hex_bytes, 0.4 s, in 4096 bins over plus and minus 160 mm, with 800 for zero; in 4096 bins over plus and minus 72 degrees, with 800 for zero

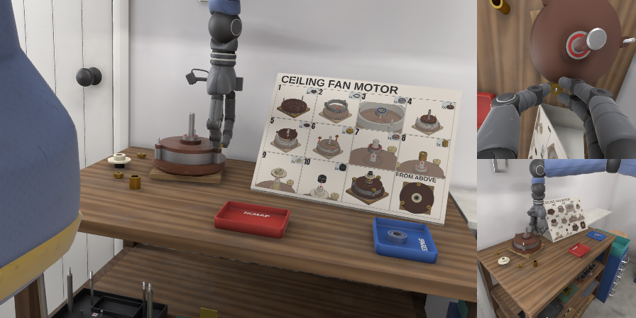R -32 247 1078, 0 100 0, 18 0 98, 13, tips 0 -22 176, 15 13 178, -15 13 178. Base. Camera 350, 2 26 96, 100 -7 0

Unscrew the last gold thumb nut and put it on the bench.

8067F98017FF7FB362FFF8008397EB8007D87EA8007E07F5800800800
